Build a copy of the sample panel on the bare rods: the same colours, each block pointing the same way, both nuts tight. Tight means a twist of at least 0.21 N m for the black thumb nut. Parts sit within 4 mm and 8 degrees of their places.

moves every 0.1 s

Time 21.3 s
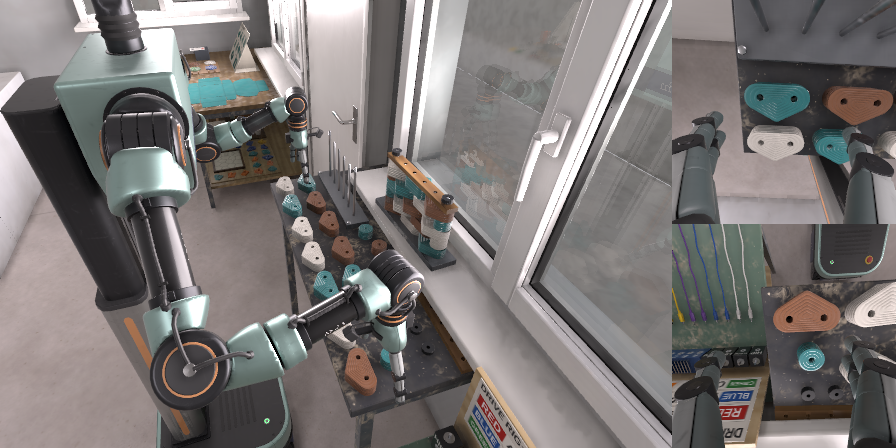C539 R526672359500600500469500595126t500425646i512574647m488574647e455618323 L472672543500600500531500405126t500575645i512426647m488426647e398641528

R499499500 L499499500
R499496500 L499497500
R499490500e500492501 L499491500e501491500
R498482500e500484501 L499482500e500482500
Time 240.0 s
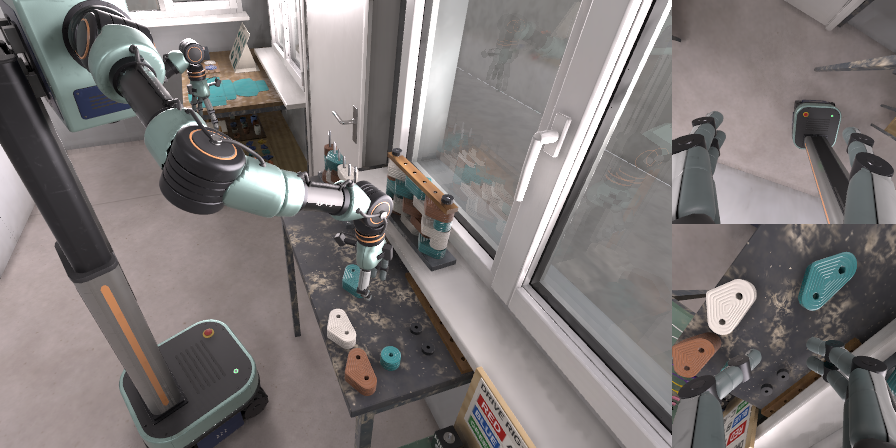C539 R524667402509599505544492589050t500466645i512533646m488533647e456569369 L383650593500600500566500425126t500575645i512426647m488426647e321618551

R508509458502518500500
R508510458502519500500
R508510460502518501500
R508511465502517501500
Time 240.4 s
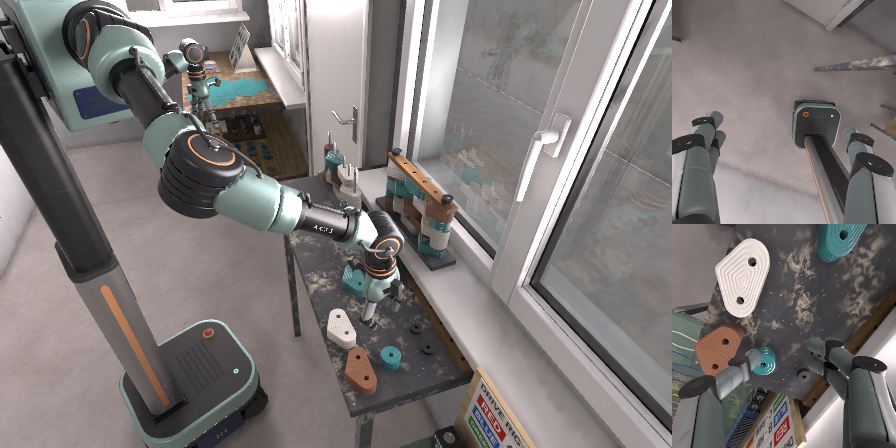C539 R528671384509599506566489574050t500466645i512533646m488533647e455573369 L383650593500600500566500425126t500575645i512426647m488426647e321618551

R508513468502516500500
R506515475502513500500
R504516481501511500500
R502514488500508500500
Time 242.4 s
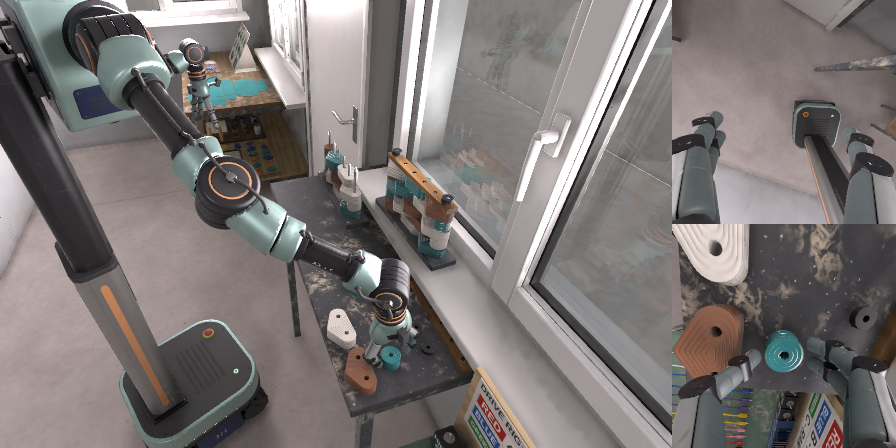C539 R532686372510599507583488554050t500466645i512533646m488533647e457590383 L383650593500600500566500425126t500575645i512426647m488426647e321618551

R499504500
R498503500
R498502501
hold
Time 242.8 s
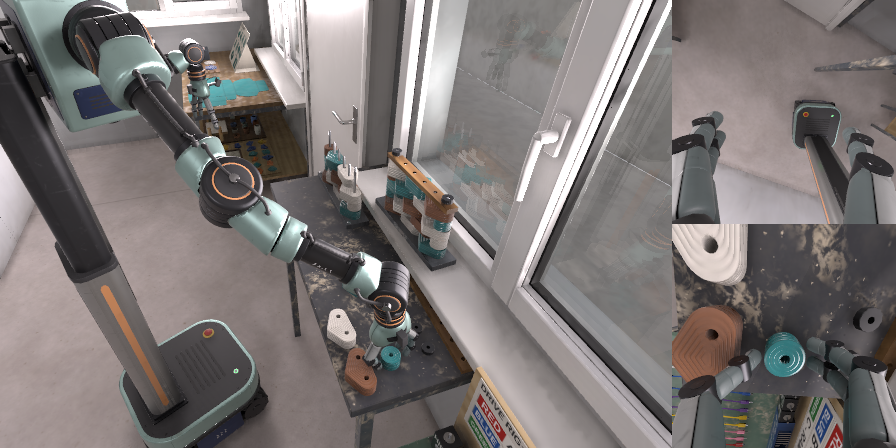C539 R532687372510599507583488555049t500466645i512533646m488533647e458591385 L383650593500600500566500425126t500575645i512426647m488426647e321618551

hold
Rt500500501i500499500m500499500
Rt500504501i500495500m500495500
hold
R499499500t500505500i500495500m500494500
Rt500506500i500495500m500494500
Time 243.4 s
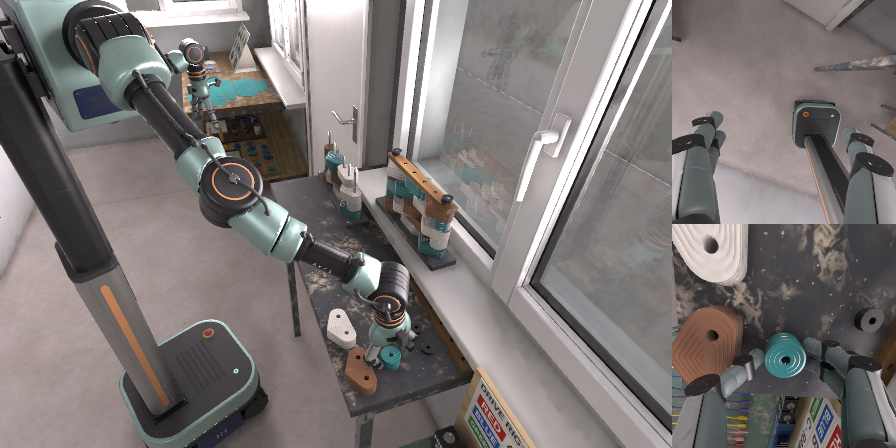C539 R532688372510599507583488555041t500470646i512528646m488528647e458591385 L383650593500600500566500425126t500575645i512426647m488426647e321618551

Rt500503500i500495500m500494500
Rt500502499i500499500m500498499
Rt500509497i500495499m500494498
Rt500516495i500491497m500490497
Rt500518494i500488496m500487496
Rt500517495
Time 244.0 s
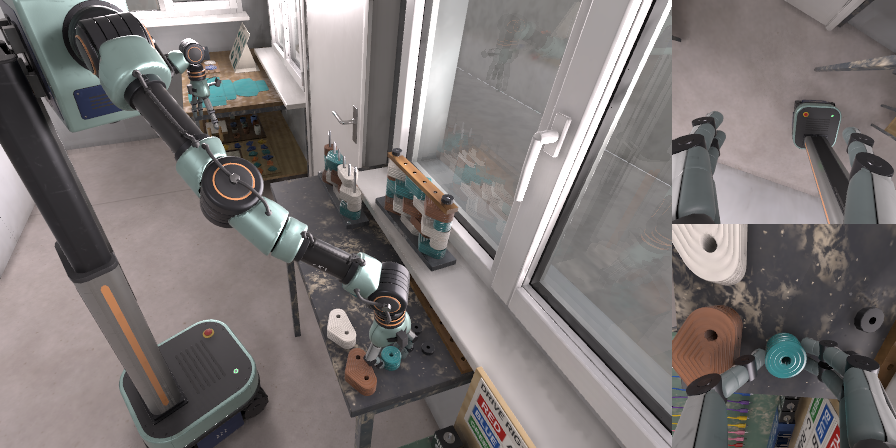C539 R532688372510599507583488555036t500473645i512526646m488526647e458591386 L383650593500600500566500425126t500575645i512426647m488426647e321618551

Ri500488497m500486496
hold
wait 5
R499493501
R499487502
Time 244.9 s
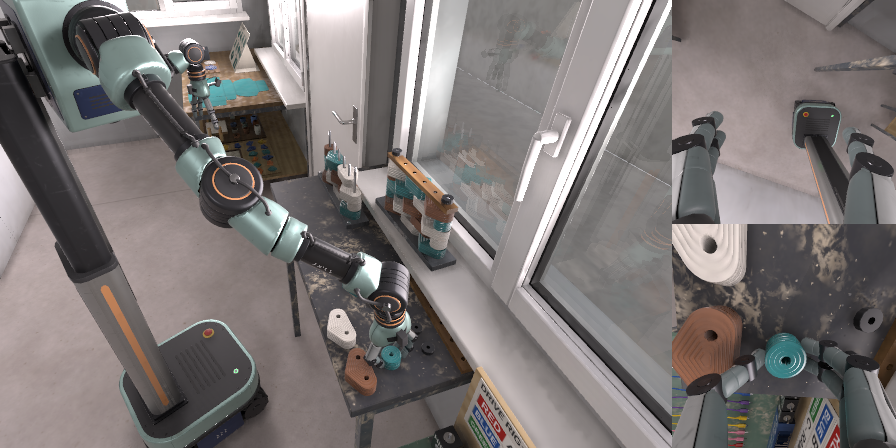C539 R532687372510599507583488554036t500473645i512526646m488526646e458591385 L383650593500600500566500425126t500575645i512426647m488426647e321618551

R498482504
R497479507
R496476514
R496473521500500499500
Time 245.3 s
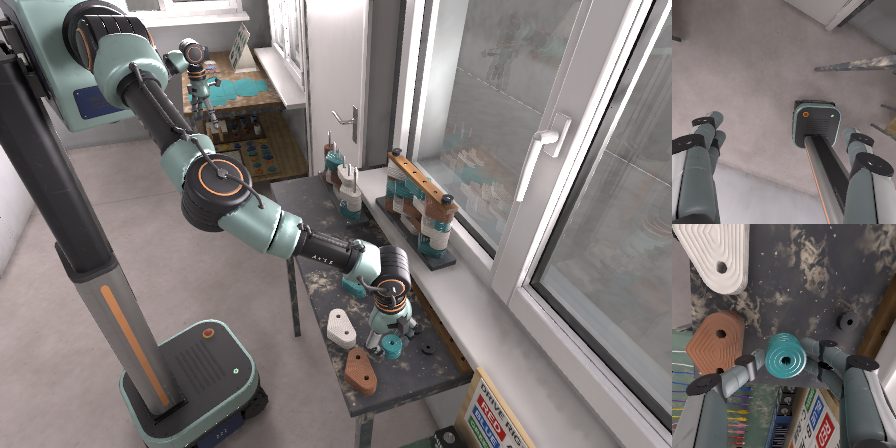C539 R532679375510599506583488555036t500473645i512526646m488526646e455584376 L383650593500600500566500425126t500575645i512426647m488426647e321618551

R494472530
R493473536
R492476540500500500500
R492480540
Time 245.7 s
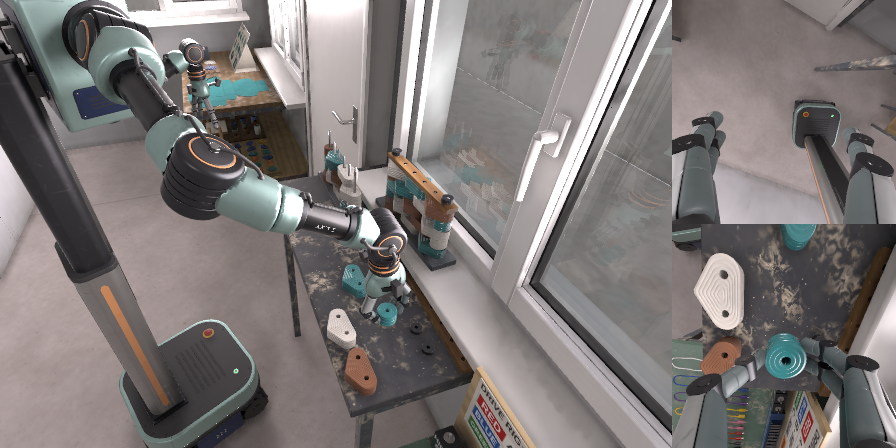C539 R530670387511599506583488555036t500473645i512526646m488526646e455572369 L383650593500600500566500425126t500575645i512426647m488426647e321618551

R493482541500500499500
R493482542
R493483543
R493484544500500499500
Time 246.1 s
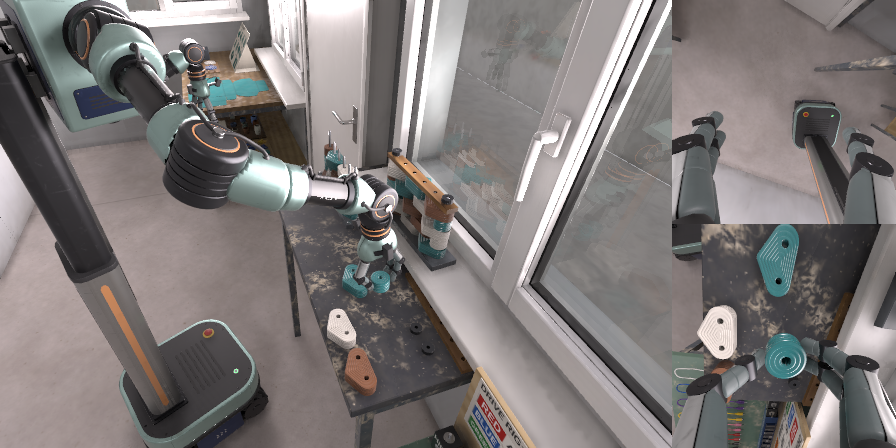C539 R527662407512599505583487555036t500473645i512526646m488526646e457569369 L383650593500600500566500425126t500575645i512426647m488426647e321618551

R492485544
R491484543500500499500
R491483541501500499500
R492482541
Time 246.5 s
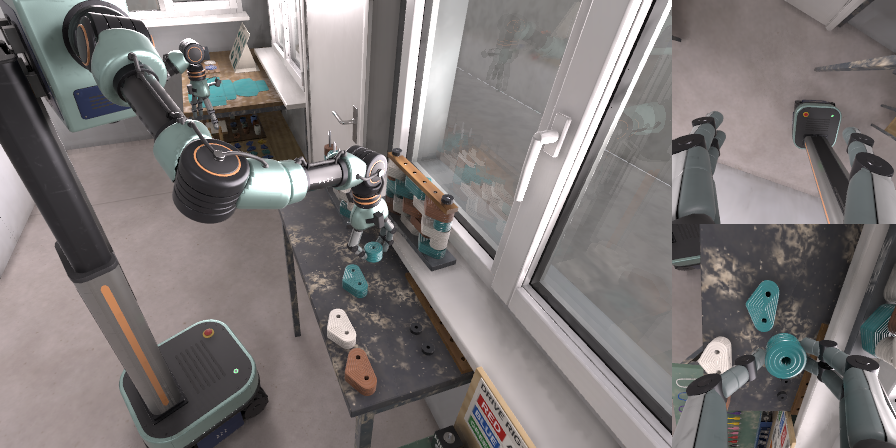C539 R524656425513599505583486554036t500473645i512526646m488526646e456578373 L383650593500600500566500425126t500575645i512426647m488426647e321618551

R492482541500500499500
R492481543500500499500
R491482542
R491482541501500499500
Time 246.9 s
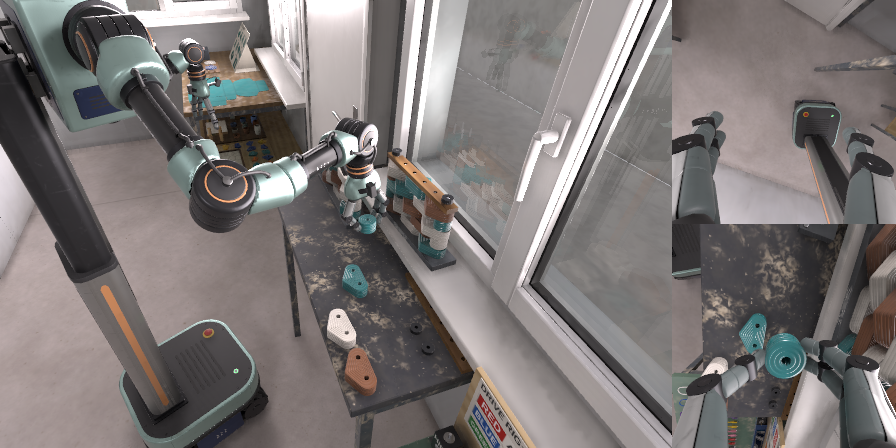C539 R521648443514599506583485554036t500473645i512526646m488526646e455592384 L383650593500600500566500425126t500575645i512426647m488426647e321618551

R492483540
R493483541
R493483542501500499500
R493483541
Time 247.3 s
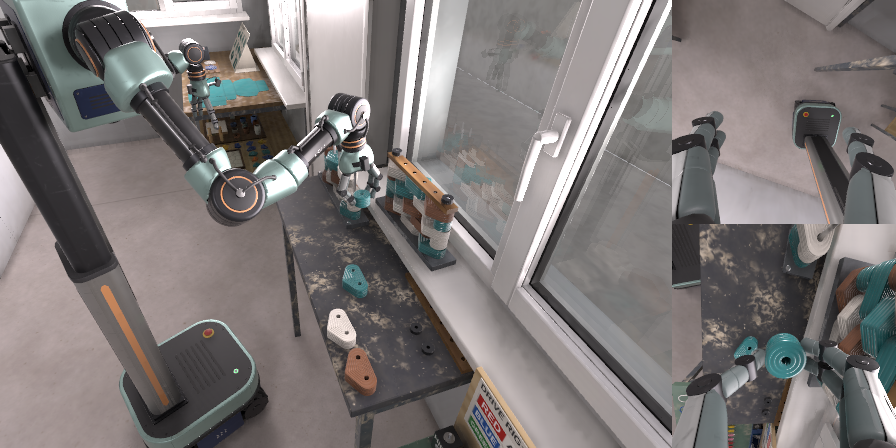C539 R518642458515599507582484554036t500473645i512526646m488526646e455605402 L383650593500600500566500425126t500575645i512426647m488426647e321618551

R493484541
R494485543
R495487543500500501500
R495489542500500502500
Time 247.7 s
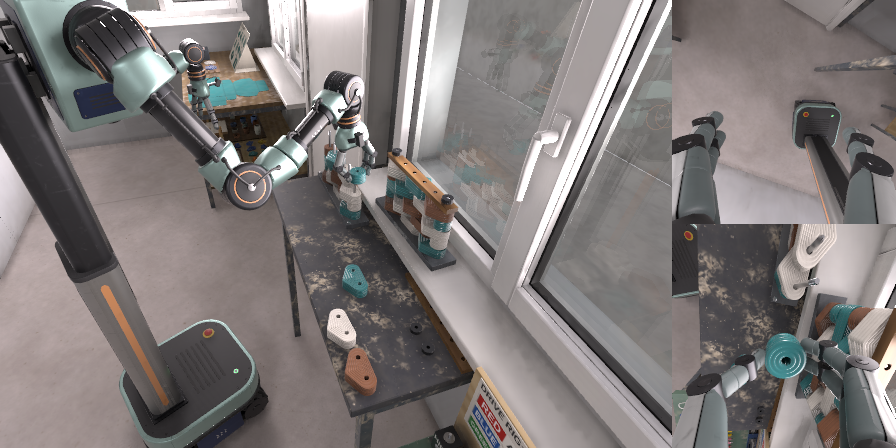C539 R516636479515599507583484554036t500473645i512526646m488526646e454611425 L383650593500600500566500425126t500575645i512426647m488426647e321618551

R497492539500499502500
R500495535500499502500
R501498529500500502500
R500501523
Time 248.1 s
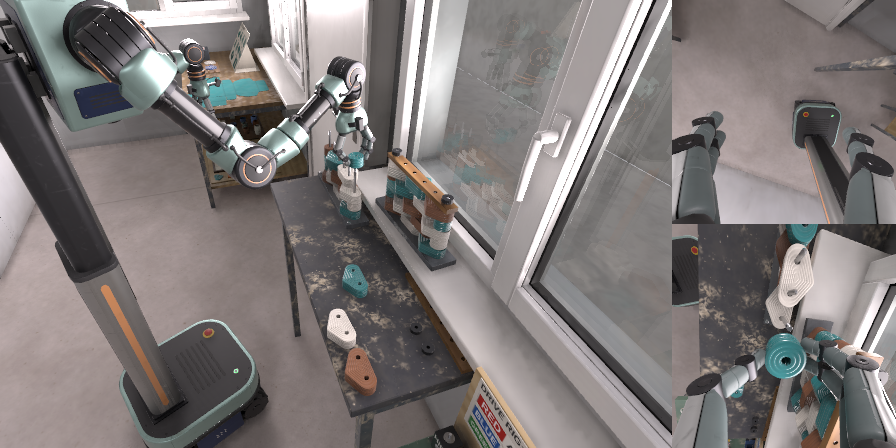C539 R515634493512599507583486555036t500473645i512526646m488526646e454610444 L383650594500600500566500425126t500575645i512426647m488426647e320618551

R499504515500500501500
R499506507
R499504502
hold
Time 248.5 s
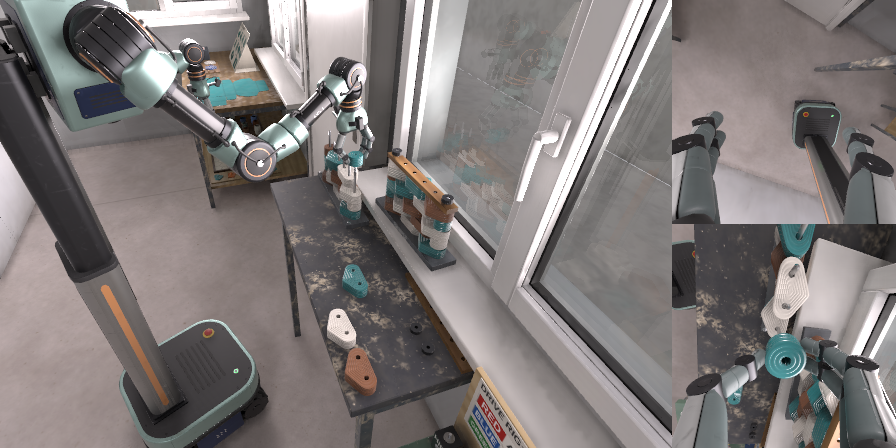C539 R515636499510599506583488555036t500473645i512526646m488526646e453609448 L383650594500600500566500425126t500575645i512426647m488426647e320618551

hold
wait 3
R500499498
hold
hold
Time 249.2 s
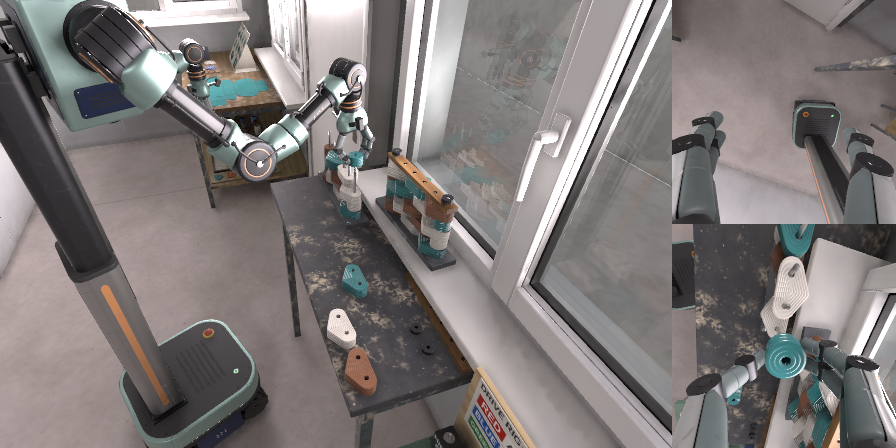C539 R515636499510599507583488555036t500473645i512526646m488526646e453609448 L383650594500600500566500425126t500575645i512426647m488426647e320618551

hold
R499500499
R499500500
R499501500
R499503500
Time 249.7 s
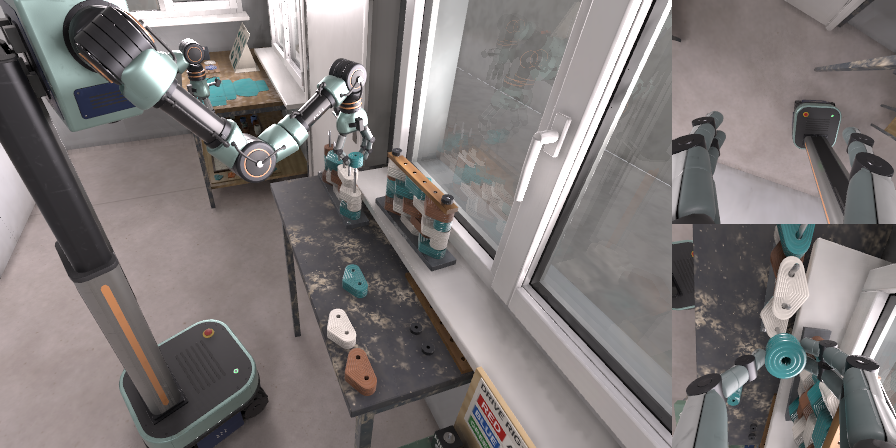C539 R515637499510599507583488555036t500473645i512526646m488526646e453610448 L383650593500600500566500425126t500575645i512426647m488426647e320618551

R499505499
R499505499
R499505499
R499505499
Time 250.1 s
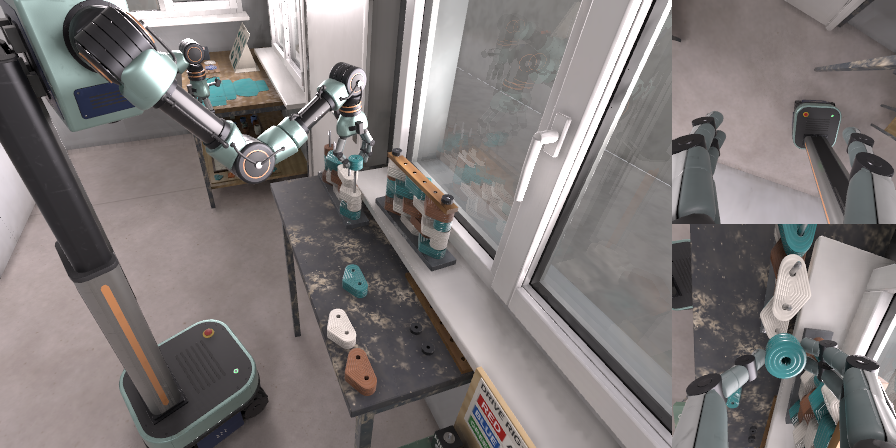C539 R515640499510599507583488555036t500473645i512526646m488526646e452610448 L383650593500600500566500425126t500575645i512426647m488426647e320618551

R500504499
R500504499
R499505499
R499505499
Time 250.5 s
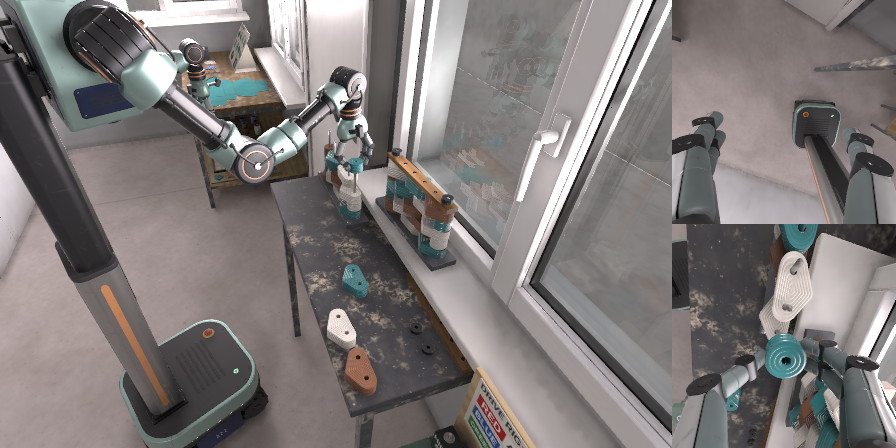C539 R516642499510599507583488555036t500473645i512526646m488526646e451611448 L383650593500600500566500425126t500575645i512426647m488426647e320618551

R499505499
R499504499
R499504499
hold
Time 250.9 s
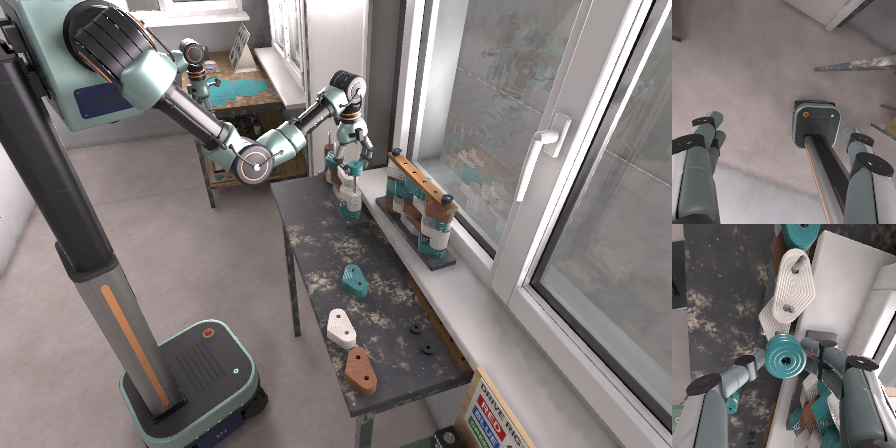C539 R516644499510599507583488555036t500473645i512526646m488526646e451611447 L383650593500600500566500425126t500575645i512426647m488426647e320618551

hold
hold
R499502499
R499506499
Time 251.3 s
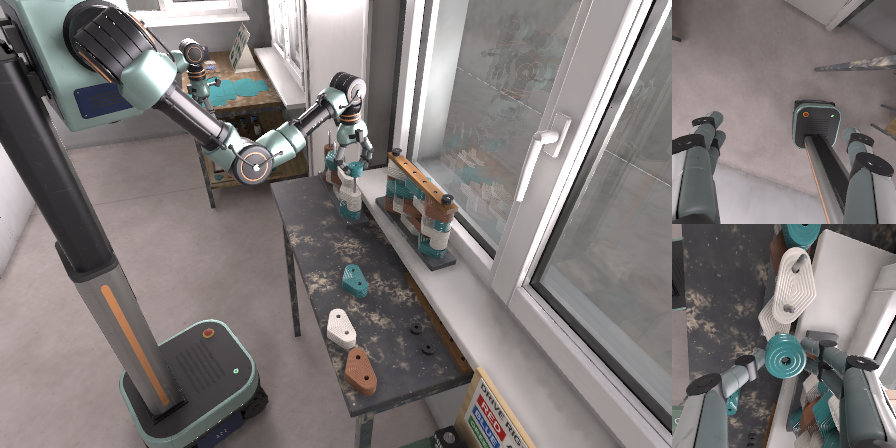C539 R515646499510599507583488555036t500473645i512526646m488526646e450611447 L383650593500600500566500425126t500575645i512426647m488426647e320618551

R499511499
R499515500
R499519500
R499520499
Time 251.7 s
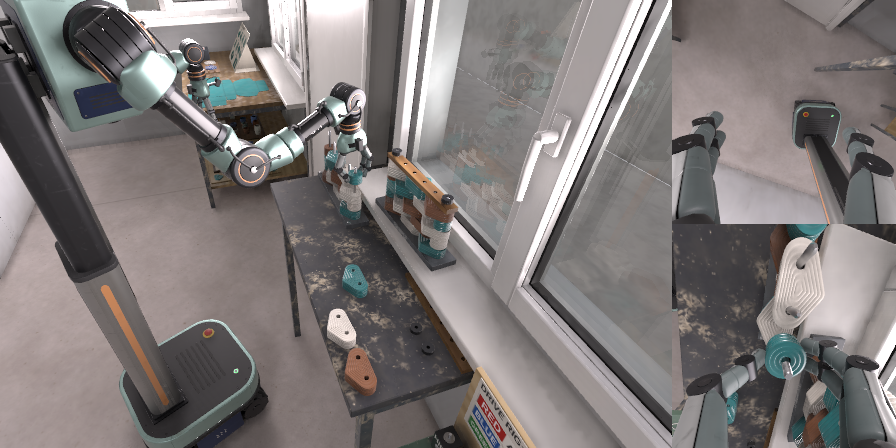C539 R516653499510599507583488554036t500473645i512526646m488526646e449612447 L383650593500600500566500425126t500575645i512426647m488426647e320618551

R499519499
R499517499
R499512499
R499508499
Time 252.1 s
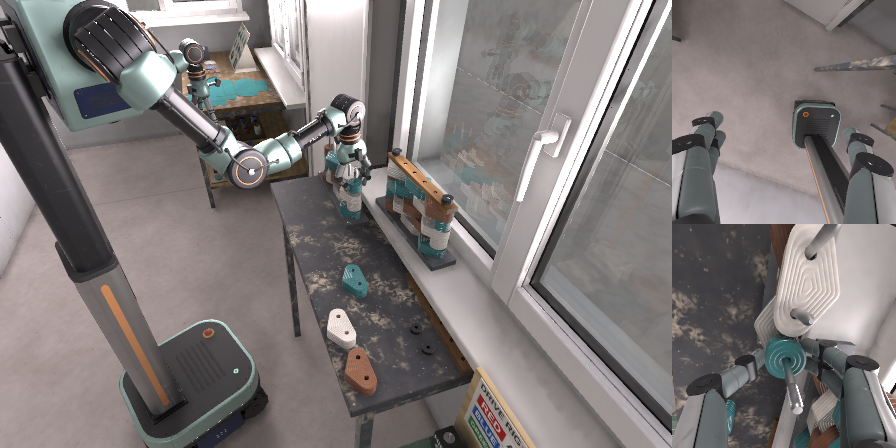C539 R516659499510599507583488555036t500473645i512526646m488526646e448613447 L383650593500600500566500425126t500575645i512426647m488426647e320618551

R499504499
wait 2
Rt500512497i500491498m500490498
Rt500504499i500497499m500496499
Rt500499500i500501500m500501500
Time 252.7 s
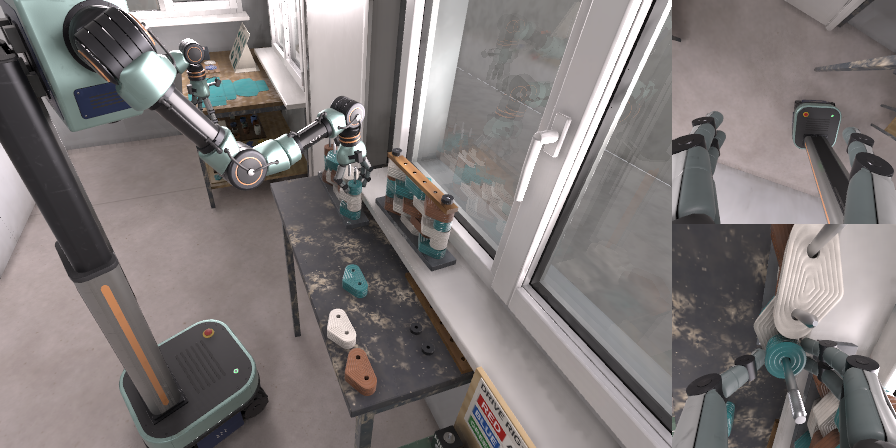C539 R515660499510599507583488555037t500472645i512526646m488527647e447613446 L383650593500600500566500425126t500575645i512426647m488426647e320618551

Rt500498500i500502500m500502500
Rt500497500i500503500m500503500
Rt500496500i500504500m500504500
R499499499t500496500i500505500m500504500
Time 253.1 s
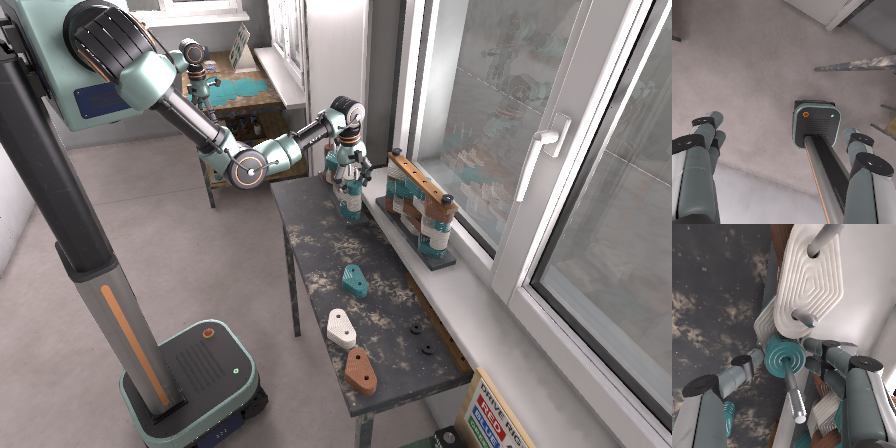C539 R515660499510599507583488555045t500468645i512530646m488530647e447613446 L383650593500600500566500425126t500575645i512426647m488426647e320618551

hold
Rm500502500
hold
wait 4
R499493499t500492500i500509500m500509500
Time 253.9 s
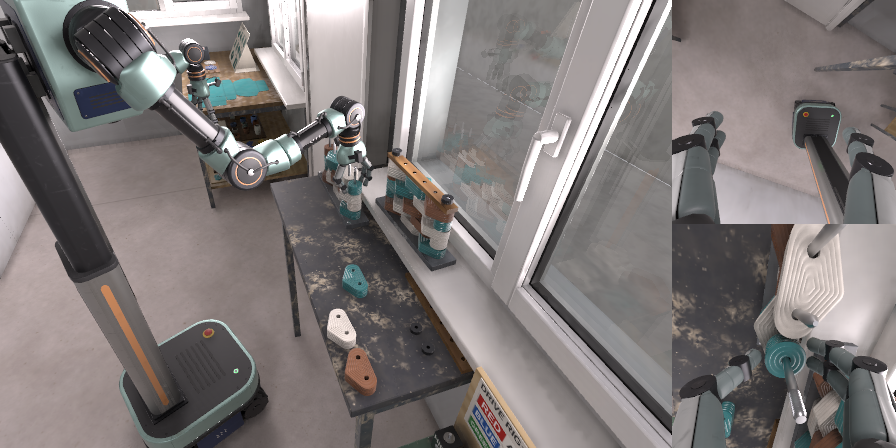C539 R515660499510599507583488555050t500466645i512533646m488533647e447613446 L383650593500600500566500425126t500575645i512426647m488426647e320618551

R499486499t500491500
R500479500
R500473499
R499465498
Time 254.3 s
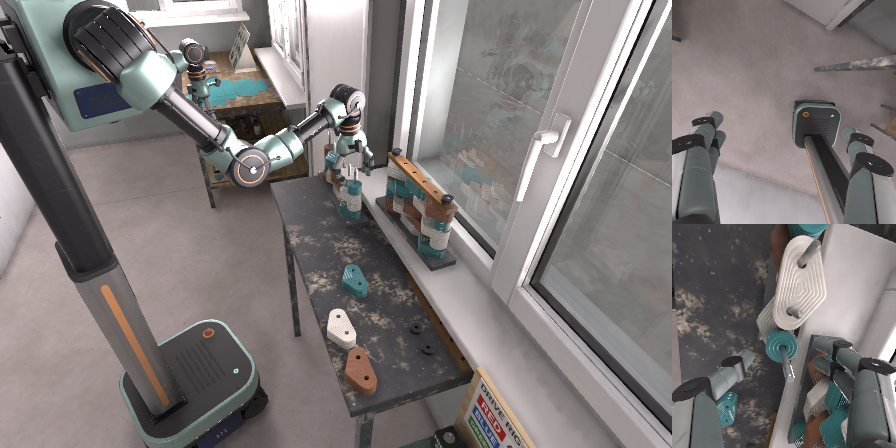C539 R515652499510599507583488555066t500458645i512541646m488541647e449612447 L383650593500600500566500425126t500575645i512426647m488426647e320618551

R497461495500501500500m500501500
R490465485501502499500
R482476473502503498500
R480493462501504498500
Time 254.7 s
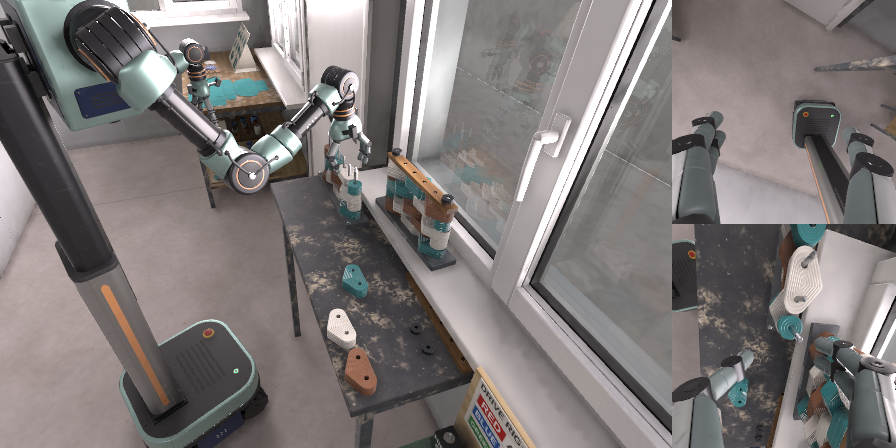C539 R512639494513599508584485552067t500457645i512541646m488542647e449613441 L383650594500600500566500425126t500575645i512426647m488426647e320618551

R484505456501505499500
R490515454501505501500
R495520452500505502500
R500521453499504502500
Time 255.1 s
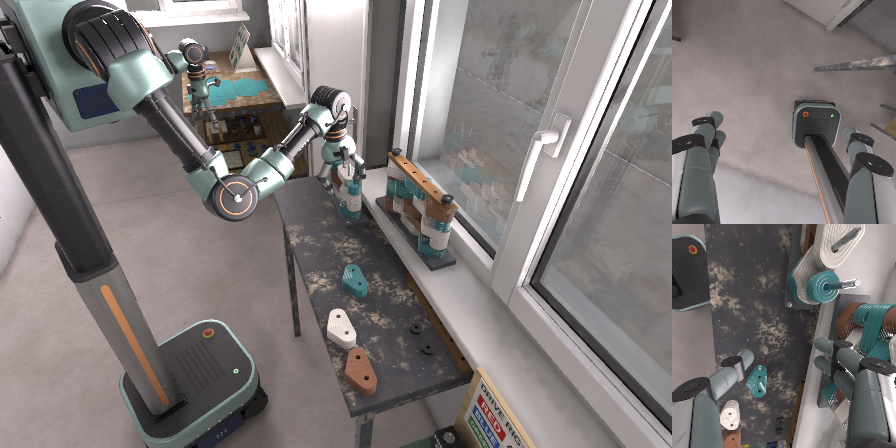C539 R507645472513599507588485545067t500457645i512541646m488542647e447614417 L382650593500600500566500425126t500575645i512426647m488426647e320618551

R502521454499504503500
R503521456499504503500
R504521457499504503500
R505523457498504504500
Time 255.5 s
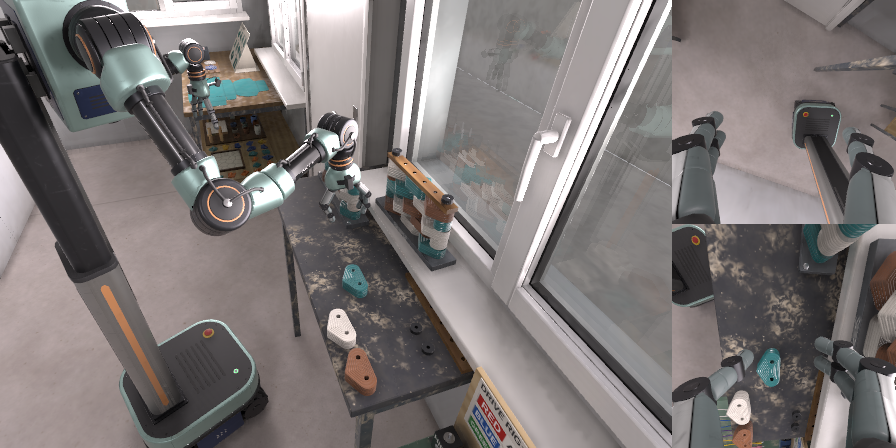C539 R509655454509599505591490540067t500457645i512541646m488542647e449606396 L383650593500600500566500425126t500575645i512426647m488426647e321618551

R506524459498504504500
R506527461498504503500
R505530462499503503500
R504531467499503503500
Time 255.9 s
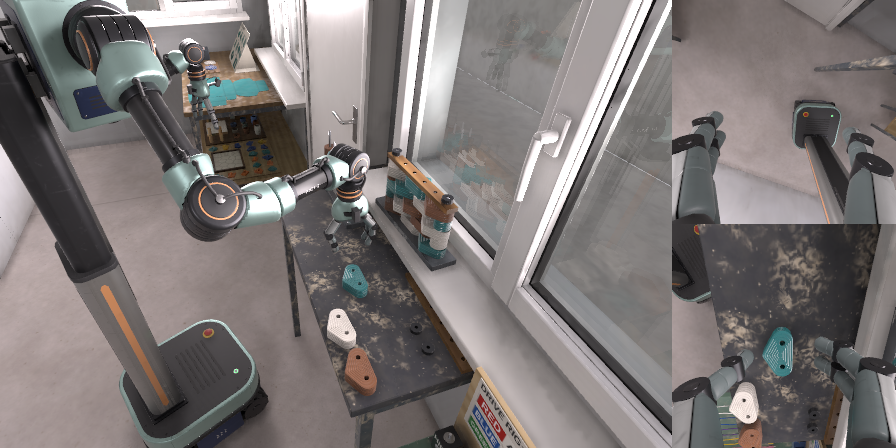C539 R512667438504600502593496536067t500457645i512541646m488542647e449600386 L383650593500600500566500425126t500575645i512426647m488426647e321618551

R504531472498503503500
R502530479498502503500
R501525487
R500520492499501501500
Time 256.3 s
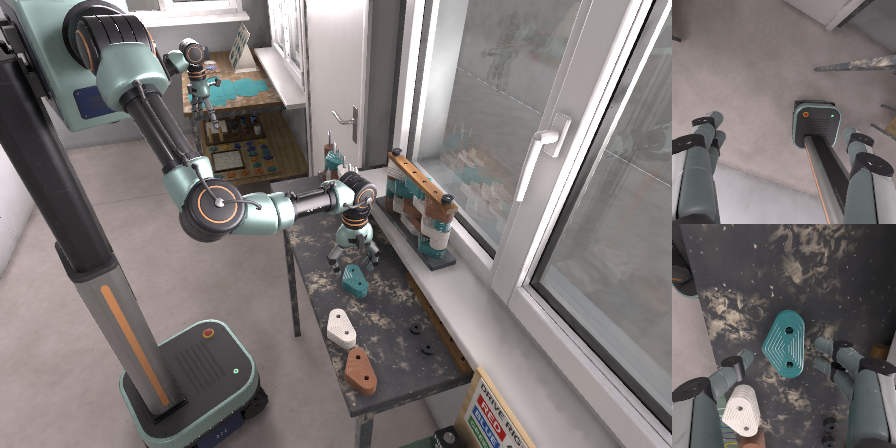C539 R513679429500600500594500533067t500457645i512541646m488542647e448602388 L383650593500600500566500425126t500575645i512426647m488426647e321618551

R500513495
R499506498
R498502499
hold
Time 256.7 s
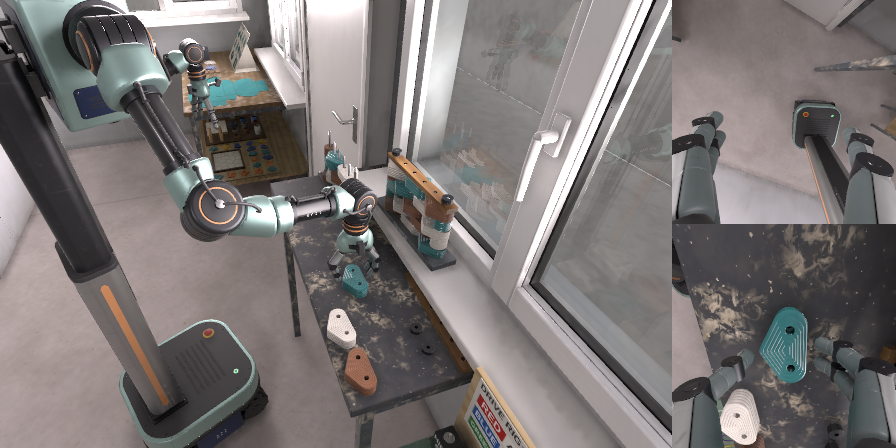C539 R513682429500600500594500533067t500457645i512541646m488542647e447604390 L383650593500600500566500425126t500575645i512426647m488426647e321618551

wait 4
R499498500
hold
hold
R499499500
hold
R499500500
R499501500
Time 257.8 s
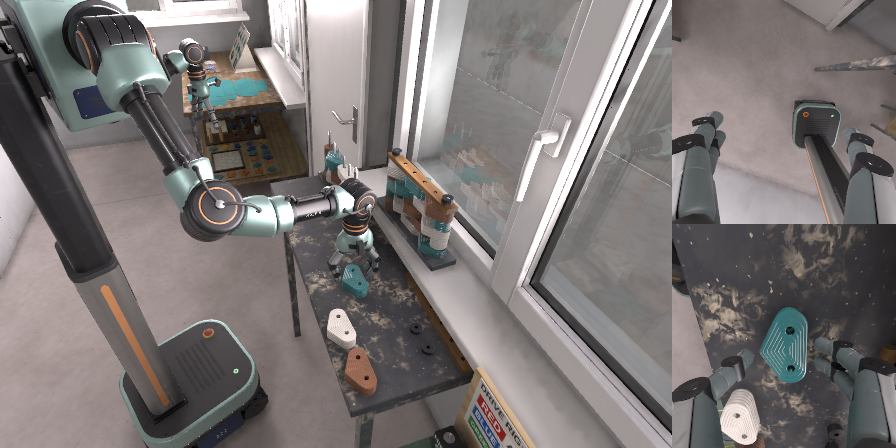C539 R513682429500600500594500533067t500457645i512541646m488542647e447604390 L383650593500600500566500425126t500575645i512426647m488426647e321618551

R499502499500501500500
R499504499
R498505499
R498505500
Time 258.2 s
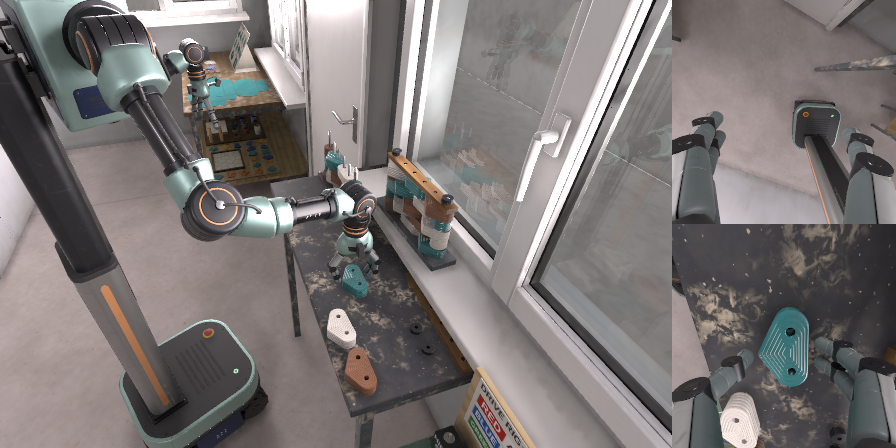C539 R513684429500600500595500532067t500457645i512541646m488542647e447605391 L383650593500600500566500425126t500575645i512426647m488426647e321618551

R499504499
R499504499
R499504499
R499502500
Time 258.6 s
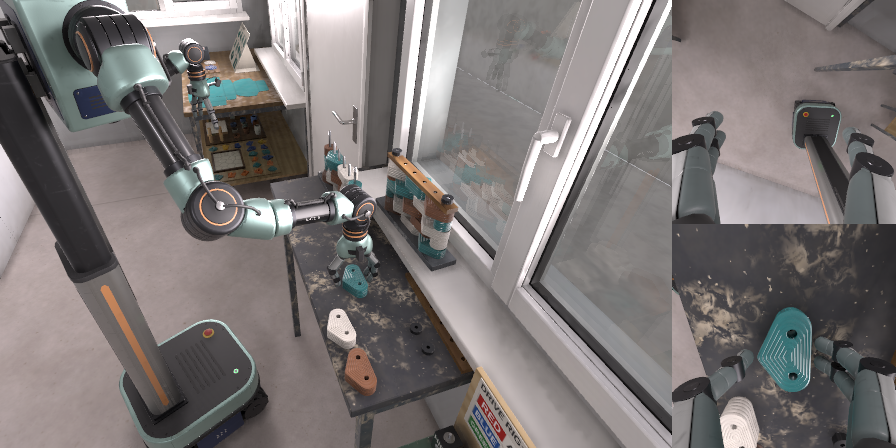C539 R513686428500600500595501532067t500457645i512541646m488542647e446606392 L383650593500600500566500425126t500575645i512426647m488426647e321618551

hold
R499499500
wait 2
Rt500505500i500495500m500495500
hold
